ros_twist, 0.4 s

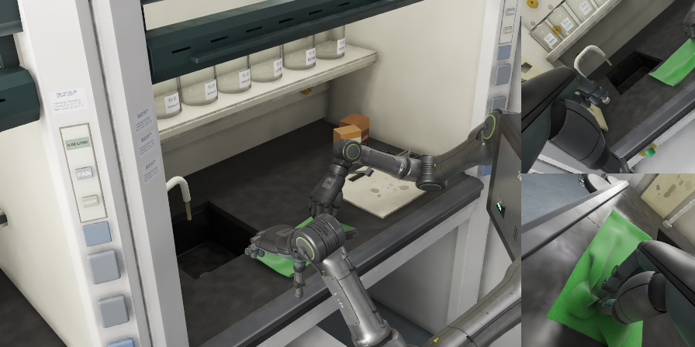R 562 -377 20, 1 1 -100, 63 78 1, 0, tips 18 48 148, 25 65 150, 4 63 149, -15 62 145, -33 65 130. L 686 203 279, 15 -20 -97, -55 80 -25, 114, tips 18 13 147, 25 -124 148, 5 -125 149, -15 -125 145, -33 -123 122. Camera 621 1296 1117, 8 -88 -47, -100 -7 -5

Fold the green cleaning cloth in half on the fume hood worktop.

right_twist: {linear: {x: -0.007, y: -0.010, z: 0.001}, angular: {x: 0.00, y: 0.00, z: 0.00}}
right_gripper: {position: 0.005}
right_thumb: {thumb_x: 0.001, thumb_y: -0.017, thumb_z: -0.001}
right_index: {index_x: 0.000, index_y: 0.015, index_z: -0.002}
right_middle: {middle_x: 0.003, middle_y: 0.018, middle_z: -0.001}
right_ring: {ring_x: 0.000, ring_y: 0.015, ring_z: 0.000}
right_little: {little_x: 0.000, little_y: 0.015, little_z: 0.000}
left_twist: {linear: {x: 0.000, y: 0.000, z: 0.000}, angular: {x: 0.00, y: 0.00, z: 0.00}}
left_gripper: {position: 0.114}
left_thumb: {thumb_x: 0.000, thumb_y: 0.000, thumb_z: 0.000}
left_index: {index_x: 0.000, index_y: 0.000, index_z: 0.000}
left_middle: {middle_x: 0.000, middle_y: 0.000, middle_z: 0.000}
left_ring: {ring_x: 0.000, ring_y: 0.000, ring_z: 0.000}
left_little: {little_x: 0.000, little_y: 0.000, little_z: 0.000}
